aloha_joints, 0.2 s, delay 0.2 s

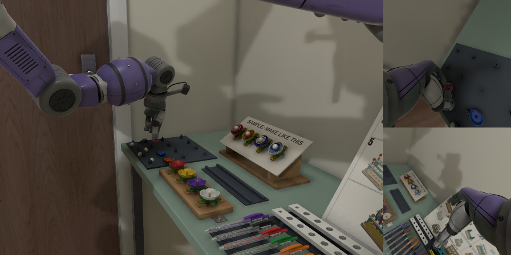R joints 89 44 -38 115 64 -102 35, 493 -163 372, 0 0 -100, 95 30 0, 96, tips 15 -12 123, 21 106 124, 4 106 125, -13 107 122. L joints 50 25 -1 69 1 -93 48, 503 428 23, -27 -16 -95, -44 -86 27, 10, tips 17 -28 107, 18 -63 108, 6 -44 70, -10 -40 63. Torso joints 480. Base. Camera 83 -458 339, 51 82 -27, 85 -53 1
[0.867, 0.441, -0.021, 1.197, 0.010, -1.629, 0.836, 0.11, 0.017, -0.028, 0.107, 0.018, -0.063, 0.108, 0.006, -0.044, 0.070, -0.010, -0.040, 0.063, 1.546, 0.759, -0.655, 2.005, 1.120, -1.774, 0.606, 1.00, 0.015, -0.012, 0.123, 0.021, 0.106, 0.124, 0.004, 0.106, 0.125, -0.013, 0.107, 0.122, 0.480, 0.000, 0.000, 0.000]

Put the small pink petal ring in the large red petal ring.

[0.836, 0.451, -0.038, 1.295, 0.028, -1.678, 0.872, 0.09, 0.017, -0.029, 0.106, 0.018, -0.061, 0.107, 0.006, -0.044, 0.070, -0.010, -0.040, 0.063, 1.544, 0.760, -0.655, 2.006, 1.120, -1.773, 0.605, 1.00, 0.015, -0.012, 0.123, 0.021, 0.106, 0.124, 0.004, 0.106, 0.125, -0.013, 0.107, 0.122, 0.481, 0.000, 0.000, 0.000]
